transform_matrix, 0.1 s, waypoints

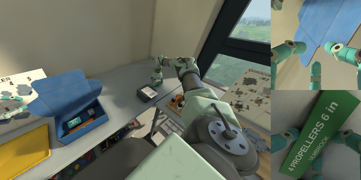R 509 -616 864, 0 0 -100, -98 19 0, 48, tips 0 -36 146, 25 17 145, -25 17 145. L 604 194 1090, 24 -94 -25, 34 32 -88, 33, tips 0 24 146, 21 -12 146, -21 -12 147. Base. Head -38 42. Camera 92 -52 1412, 58 -45 -67, -61 -79 0
right matrix: -0.194 -0.981 0.003 0.509 -0.981 0.194 0.003 -0.616 -0.003 -0.002 -1.000 0.864; gripper: 0.048; thumb: 0.000 -0.036 0.146; index: 0.025 0.017 0.145; middle: -0.025 0.017 0.145
left matrix: -0.909 0.340 0.241 0.604 -0.129 0.319 -0.939 0.194 -0.396 -0.885 -0.246 1.090; gripper: 0.033; thumb: 0.000 0.024 0.146; index: 0.021 -0.012 0.146; middle: -0.021 -0.012 0.147
base: 0.000 0.000 0.000
head: -0.660 0.733

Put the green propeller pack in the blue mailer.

right matrix: -0.194 -0.981 0.002 0.509 -0.981 0.194 0.003 -0.616 -0.003 -0.001 -1.000 0.876; gripper: 0.033; thumb: 0.000 -0.025 0.144; index: 0.025 0.009 0.144; middle: -0.024 0.009 0.144
left matrix: -0.909 0.340 0.241 0.604 -0.129 0.320 -0.939 0.194 -0.396 -0.885 -0.247 1.090; gripper: 0.032; index: 0.021 -0.013 0.146; middle: -0.020 -0.012 0.146
head: -0.645 0.733
